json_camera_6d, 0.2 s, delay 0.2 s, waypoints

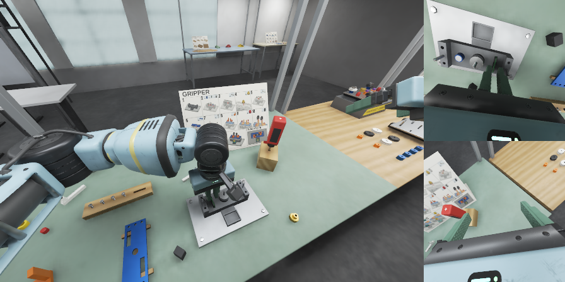R 423 -78 361, 10 8 99, 99 10 -11, 110. L 0 166 434, 0 76 65, -92 25 -29, 13. Base. Head 0 40. Camera 488, 0 -76 -64
{"right": {"position": [0.423, -0.078, 0.361], "rotation": [0.104, -0.992, 0.068, 0.989, 0.096, -0.109], "gripper": 0.110}, "left": {"position": [0.000, 0.166, 0.434], "rotation": [0.380, 0.601, -0.703, -0.925, 0.249, -0.287], "gripper": 0.013}, "base": [0.000, 0.000, 0.000], "head": [-0.001, 0.701]}

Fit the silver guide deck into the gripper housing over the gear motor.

{"right": {"position": [0.422, -0.079, 0.361], "rotation": [0.104, -0.992, 0.068, 0.989, 0.096, -0.109], "gripper": 0.110}, "left": {"position": [-0.015, 0.130, 0.413], "rotation": [0.385, 0.597, -0.704, -0.923, 0.252, -0.292], "gripper": 0.053}, "base": [0.000, 0.000, 0.000], "head": [0.001, 0.702]}
